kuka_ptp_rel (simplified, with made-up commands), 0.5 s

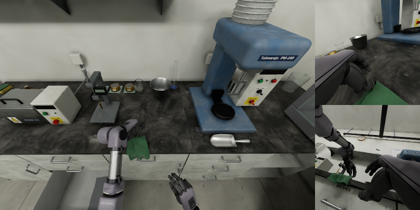R joints -22 3 98 146 -48 -131, 396 -70 800, 79 57 -22, 26 0 96, 55, tips 15 12 124, 24 81 125, 5 82 125, -11 40 66, -27 38 59. L joints 28 -9 91 22 -74 -4, 637 98 871, 8 -45 -89, -95 23 -20, 27, tips 15 -25 124, 22 -68 125, 5 -68 125, -11 -40 66, -27 -38 60. Torso joints 390. Base. Head 0 46. Camera 241 0 1505, 70 0 -72, 0 -100 0

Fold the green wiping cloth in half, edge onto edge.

R: PTP_REL {A1 0.09, A2 0.02, A3 -0.03, A4 0.00, A5 0.03, A6 0.03}
R: GRIP(54.8)
L: PTP_REL {A1 -12.14, A2 3.10, A3 20.71, A4 4.38, A5 6.88, A6 4.27}
L: GRIP(27.6)
